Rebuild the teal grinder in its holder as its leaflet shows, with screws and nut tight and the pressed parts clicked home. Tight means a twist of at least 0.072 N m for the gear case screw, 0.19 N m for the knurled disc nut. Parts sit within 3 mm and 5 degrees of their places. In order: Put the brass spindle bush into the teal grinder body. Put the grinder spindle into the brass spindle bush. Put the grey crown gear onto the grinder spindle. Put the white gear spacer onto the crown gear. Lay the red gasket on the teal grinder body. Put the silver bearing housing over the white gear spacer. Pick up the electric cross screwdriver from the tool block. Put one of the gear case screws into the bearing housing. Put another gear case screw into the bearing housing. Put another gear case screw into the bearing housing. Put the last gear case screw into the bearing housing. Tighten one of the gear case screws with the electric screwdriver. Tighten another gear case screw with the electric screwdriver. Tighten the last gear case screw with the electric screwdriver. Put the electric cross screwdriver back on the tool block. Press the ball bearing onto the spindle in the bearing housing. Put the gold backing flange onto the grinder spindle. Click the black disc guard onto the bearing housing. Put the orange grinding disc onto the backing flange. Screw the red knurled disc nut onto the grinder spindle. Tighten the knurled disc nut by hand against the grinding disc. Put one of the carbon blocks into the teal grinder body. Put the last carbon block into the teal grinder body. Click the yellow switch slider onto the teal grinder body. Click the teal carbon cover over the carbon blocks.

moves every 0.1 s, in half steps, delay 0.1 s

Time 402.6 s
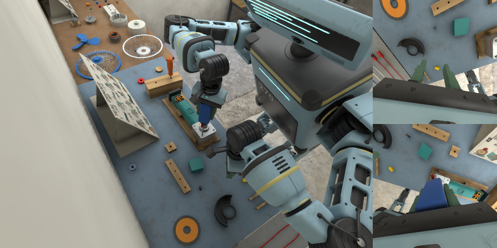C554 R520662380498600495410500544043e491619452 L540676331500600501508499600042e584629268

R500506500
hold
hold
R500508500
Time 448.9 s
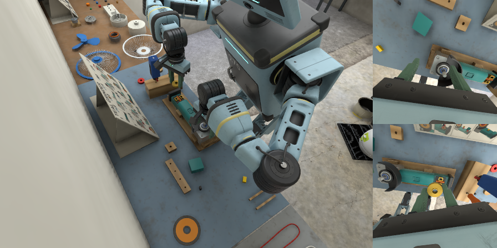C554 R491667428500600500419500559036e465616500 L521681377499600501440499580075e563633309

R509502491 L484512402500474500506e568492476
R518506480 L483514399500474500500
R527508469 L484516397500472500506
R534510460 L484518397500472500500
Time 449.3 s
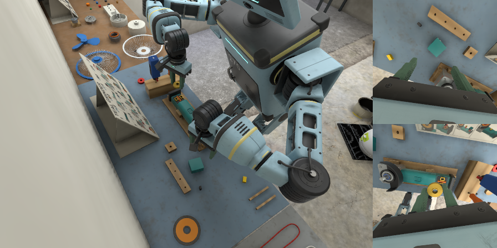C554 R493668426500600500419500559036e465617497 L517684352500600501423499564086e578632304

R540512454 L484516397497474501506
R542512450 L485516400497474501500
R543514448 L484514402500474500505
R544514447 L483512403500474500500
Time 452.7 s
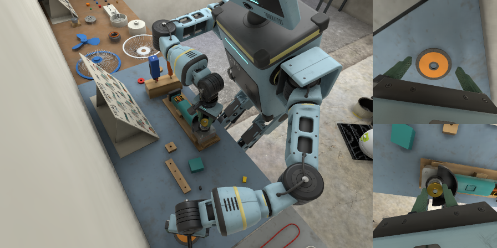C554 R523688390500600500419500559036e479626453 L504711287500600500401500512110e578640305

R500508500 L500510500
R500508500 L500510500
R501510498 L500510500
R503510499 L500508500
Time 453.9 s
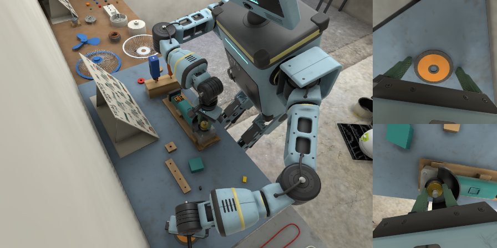C554 R523692390500600500419500559036e479629453 L505714287500600500401500512110e577642305

hold
hold
R503502499
R503504499
R503508499
R503512499
hold
R503514499
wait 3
R503512499
R503510499
R503506499
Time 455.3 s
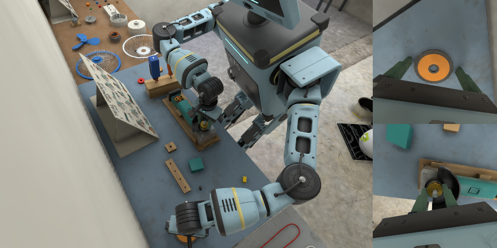C554 R523692390500600500419500559036e479629453 L505714287500600500401500512110e577642305

R503504499500500500514
R503504499500500500512
hold
hold
hold
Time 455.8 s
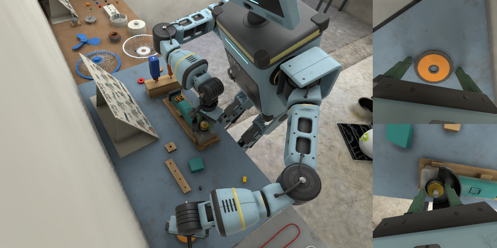C554 R524692390500600500419500559048e479629453 L505714287500600500401500512110e577642305

hold
L500502500
L500504500
L500504500
L500504500
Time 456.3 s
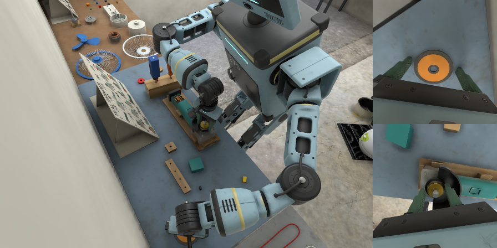C554 R523692390500600500419500559048e479629453 L504714287500600500401500512110e577642305

L501504498
L501504498
L502504501
L501504503
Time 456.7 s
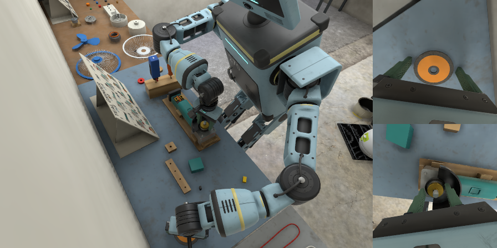C554 R523692390500600500419500559048e479629453 L505715287500600500401500512110e577642306

hold
L500500500
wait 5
L500500500500500500494
L499500502
L501500503
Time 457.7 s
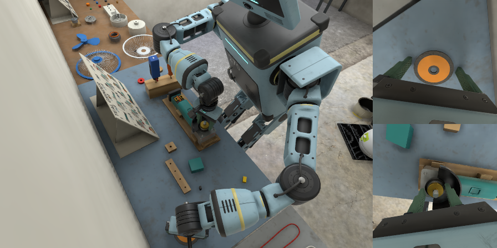C554 R523692390500600500419500559048e479629453 L505715287500600500401500512109e577642306

hold
hold
L500502500500500500484
hold
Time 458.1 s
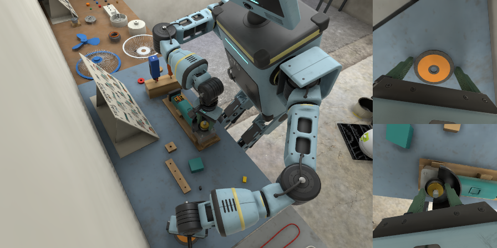C554 R523692390500600500419500559048e479629453 L505715287500600500401500512104e577642305

hold
hold
R500494500 L500498500
R500486500 L500494500
R499474502 L500488500
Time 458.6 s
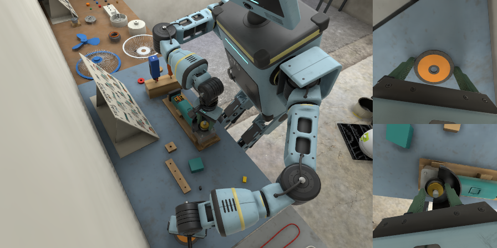C554 R523692390500600500419500559048e479629453 L505715287500600500401500512098e577642305

R498464503 L499484502
R491452511 L502476505500498500500
R480442523500498500500 L503470511500496500500
R467442539500496500500 L506464522500494500500
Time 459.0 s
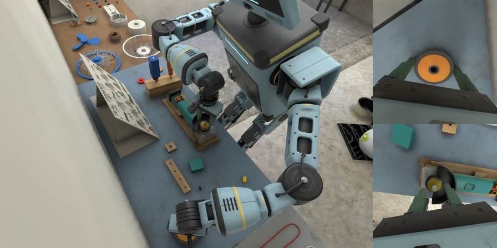C554 R523684391500600500419500559048e478625454 L505712288500600500401500511098e578641305

R452446553500496500505 L511464534500492500500
R441452563500494500500e464472576 L512460544500490500500
R435456571500492500500 L513458551501488498500
R434460573503492499500 L515460559501486498500
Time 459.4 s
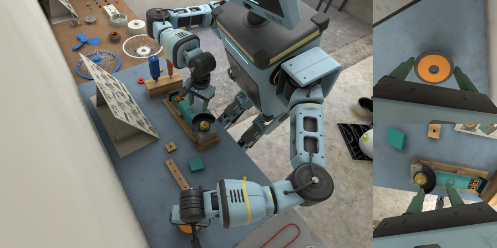C554 R513672402500600499417500556053e471619467 L507704294499600499400500505098e583638304

R435460571503492499500 L515464563502484501500
R436462569502492501500 L516468566502484501500
R433462570500492500500e488482594 L515470571501486498500
R432464572500492500500 L516474573501486498500
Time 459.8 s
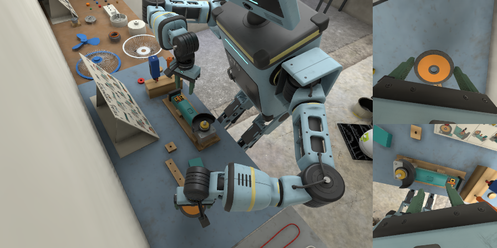C554 R500665416500600500414500552053e466616487 L510697306499600500400499495098e587635303

R431466574502492501500 L515476575500484500500
R430472575503490499500 L517480576501484498500
R428472574500488500500 L518476574500484500500
R427474574500486500500 L517476576502484501500
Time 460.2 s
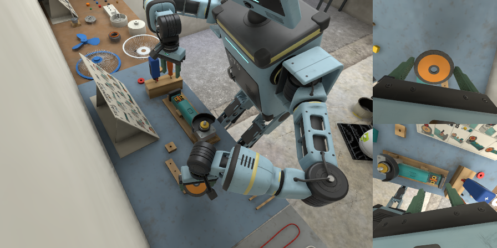C554 R486657432500600500411500546053e465614507 L513691322500600499401500484098e587634303

R428476572502486501500 L517476576503484499500
R426480571502486501500 L517476576501484498500
R425484573502486501500e519500568 L517476576500484500500
R426494575500486500500 L518476574500484500500e470490504
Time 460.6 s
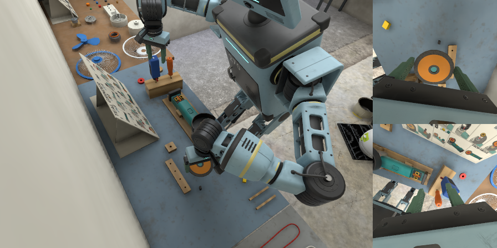C554 R470652447500600500407500537053e468615524 L517686338500600500404500472098e585633303

R427502576500486500500 L520480575501484498500
R428508574501484503500 L513480574500486500500
R430520575502484501500 L511488570501488498500
R437526568500484500500 L508488564500490500500
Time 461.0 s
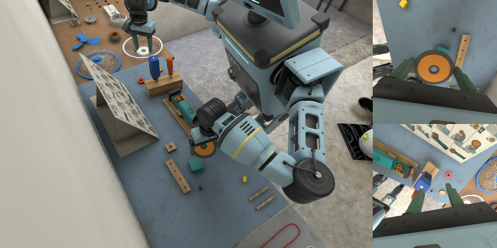C554 R452651466500600500403500525053e473617537 L521681356500600499408500460098e577632304

R446540559500486500500 L507492561502492501500
R459560544501490503500 L507494561502492501500
R474576529501494503500 L505496560501492498500
R488590514500494500500 L506498558501494498500e448496523
